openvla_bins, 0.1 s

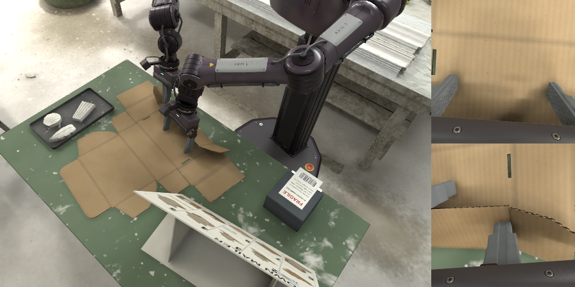R -175 -150 1139, -14 83 54, -66 -48 57, 0. L -130 -18 1070, -28 73 63, -63 -63 45, 110. Base. Camera 1690, 3 -59 -80

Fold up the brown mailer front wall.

129 127 128 128 128 128 0 128 128 128 128 128 128 255 128 128 128
